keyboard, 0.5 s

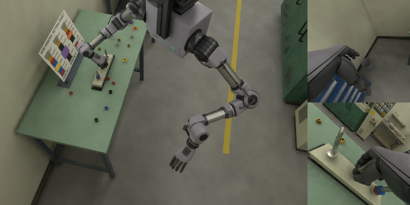R -340 1596 1229, -1 100 0, 100 1 -8, 20, tips 14 30 124, 22 65 125, 5 65 125, -12 42 56, -28 40 51. L 182 1372 442, 0 100 0, 69 0 73, 96, tips 15 12 123, 26 -105 124, 5 -106 125, -16 -106 122, -40 -102 103. Base. Camera 1677, 3 87 50, 100 -3 0

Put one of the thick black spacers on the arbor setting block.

R> a1 r42 z12 thumb 0 -9 0 index 1 8 0 middle 0 9 0 ring 0 -1 3 little 0 -1 2
